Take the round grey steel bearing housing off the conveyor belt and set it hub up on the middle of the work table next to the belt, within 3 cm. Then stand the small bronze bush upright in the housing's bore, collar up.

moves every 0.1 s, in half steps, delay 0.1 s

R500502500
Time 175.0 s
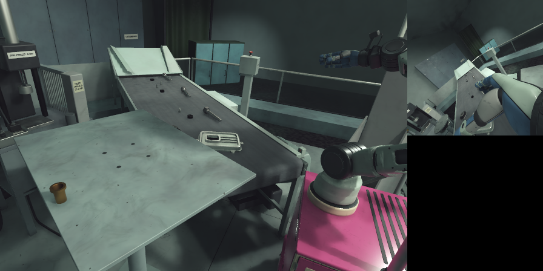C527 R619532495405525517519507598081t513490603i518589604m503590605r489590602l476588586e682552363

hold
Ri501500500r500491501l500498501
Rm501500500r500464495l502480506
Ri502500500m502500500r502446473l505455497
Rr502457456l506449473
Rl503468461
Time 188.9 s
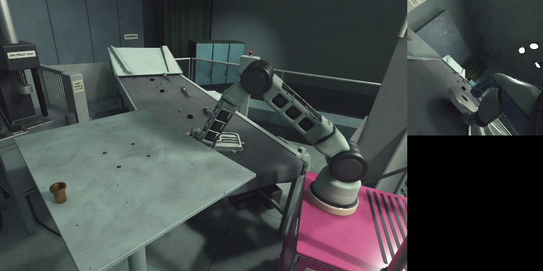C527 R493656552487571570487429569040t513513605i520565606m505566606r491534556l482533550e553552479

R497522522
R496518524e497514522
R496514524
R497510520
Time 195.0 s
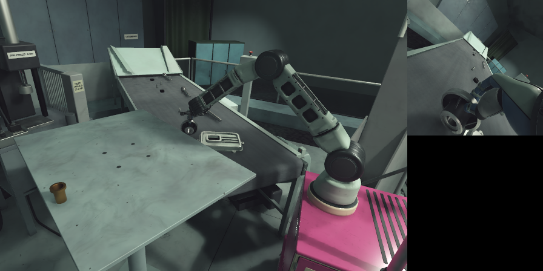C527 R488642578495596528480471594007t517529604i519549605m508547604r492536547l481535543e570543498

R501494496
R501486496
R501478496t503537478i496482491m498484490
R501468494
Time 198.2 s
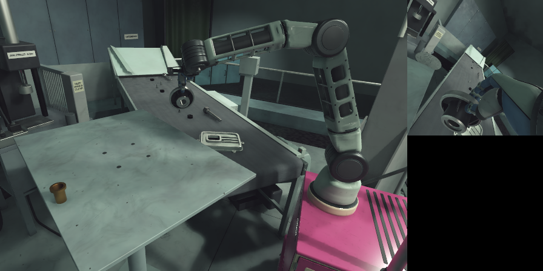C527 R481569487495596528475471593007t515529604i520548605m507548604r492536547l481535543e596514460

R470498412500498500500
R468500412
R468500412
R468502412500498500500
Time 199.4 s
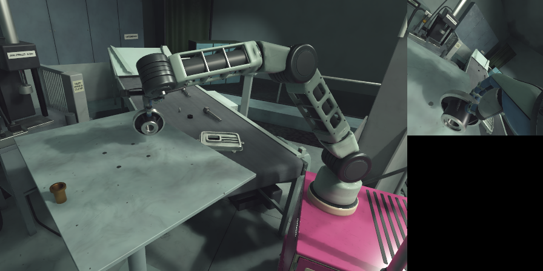C527 R459572430494596528473472592007t515529604i520548605m507548604r492536547l481535543e567532439

R477506426
R481504434
R484504438
R486502447
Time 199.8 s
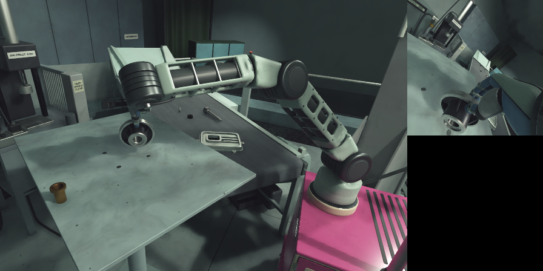C527 R453574414493596528472472592007t515529604i520548605m507548604r492536547l481535543e559542429

R488502456
R491502463
R493500469
R496500476
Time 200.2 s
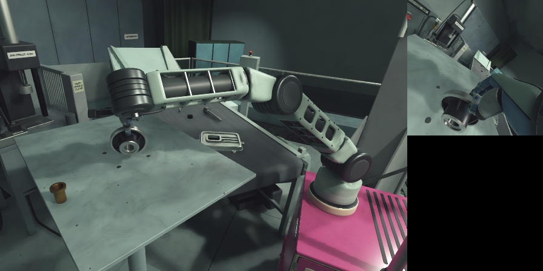C527 R450576404493596528472472592007t515529604i520548605m507548604r492536547l481535543e554551420

R498498483
R500498490
hold
R504496501
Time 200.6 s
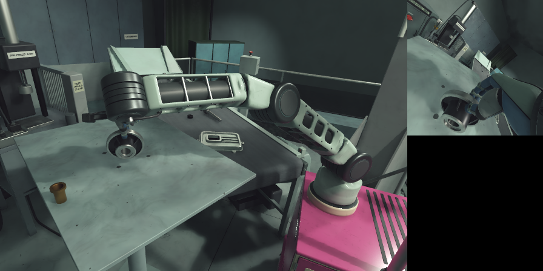C527 R449576401493596528472472592007t515529604i520548605m507548604r492536547l481535543e552555416

R504494501
R504496501t503535480i497483492m498485491
R504504501t502532483i497485493m498486492
R504510501t502530485m499488494
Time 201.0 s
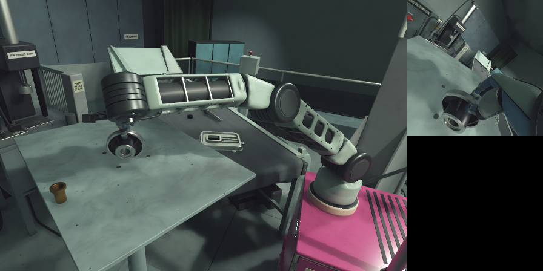C527 R449576401493596528472472592006t515529604i515549605m503547603r492536547l481535543e552555416

R504514501t500528486m502493496
R504514501t498527487i499485493m503494497
R504512501t497526488i498486494
R502508500t497525488
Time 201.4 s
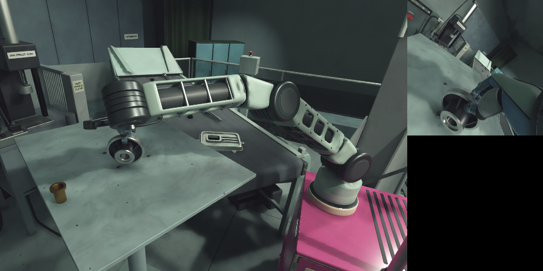C527 R449580401493596528472472592007t516529604i518549605m504548604r492536547l481535543e552555417

R501502506494498499500t498525489
R501496515486498497500i499487495m500491495
R499494522477500494500
R495496530471500493500
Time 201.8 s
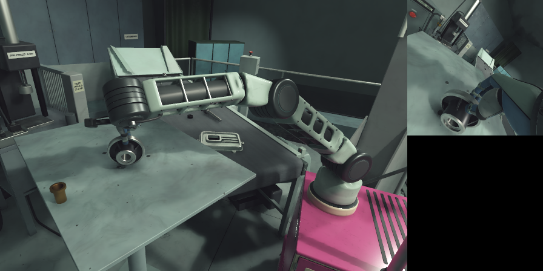C527 R449581403495598521471479593008t514529604i519549605m505548604r492536547l481535543e552554420

R494498533467500490500
R493500535466500489500
R493502535465502491500
R496504534465506491500
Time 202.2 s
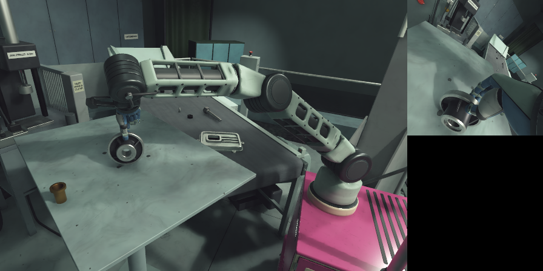C527 R447581409502600496471504596008t514529604i519549605m505549604r492536547l481535543e550553429

R496506534464506489500
R496508534463506491500
R496512534463506491500
R499514531465506491500
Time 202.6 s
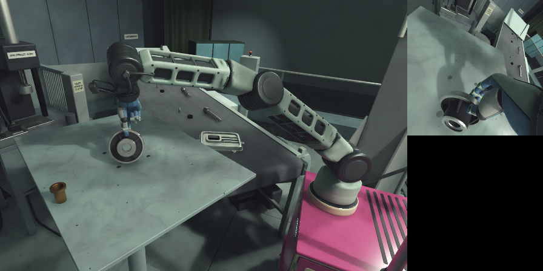C527 R446583415507595469477532592008t513529604i519549605m505550604r492536547l481535543e547554440

R499516531467506492500e496500550
R502516527467504494500t500524490i498488495e500498549
R501518523468504494500e499502553
R501520523468506494500e496508559
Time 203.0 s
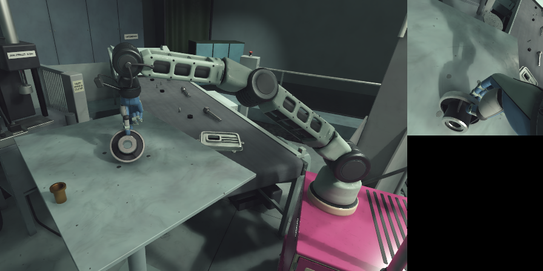C527 R445586421511583446482555582008t513529604i519549605m505550604r492536547l481535543e546555451

R503518521472506495500e496512559
R504512517478504497500e497514553
R504506509486502499500
hold
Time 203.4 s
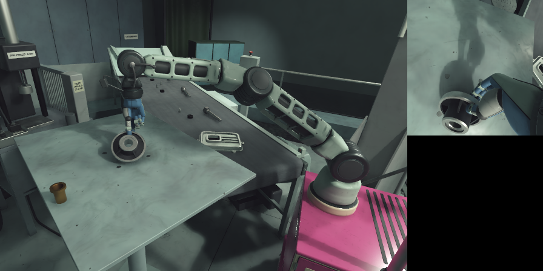C527 R445589424511571431487570570008t513530604i519549605m505550605r492536547l481535543e546557464

R502498499t501523490m499488494
hold
hold
R502498500
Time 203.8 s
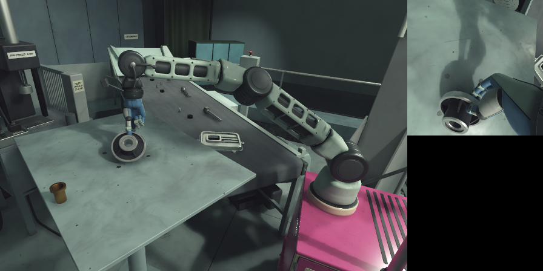C527 R445589424511571430487571570008t513530604i519549605m505550605r492536547l481535543e546558465

R501502502498500500500t501512496i499493498m500494498
R502506507495502497500t499500500i500499500m500499500
R502508509491502496500t500498500i500501500m500501500e492516515
R501508506488502497500t499497500i500502500m500503500e491520520
R501510506488500497500t499496499i500503499m500503499e494518523
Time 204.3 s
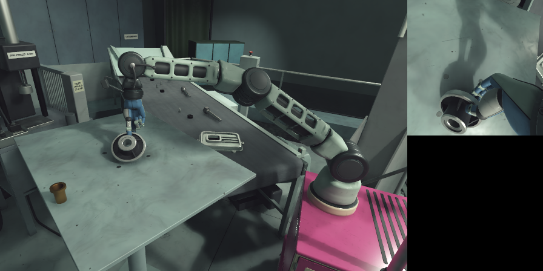C527 R445590425511568427489574567011t513529605i520552606m505552605r492536547l481535543e545559467

R502510507488500497500t500494500i500503499m500505499r500500501l500500501e496516524
R502514509490500498500t500495500i500502499m500504499r500499504l501498502e496516526
R501514511492500500500r500499503l501499504e496514524
R501516513494500501500i500498499r500497504
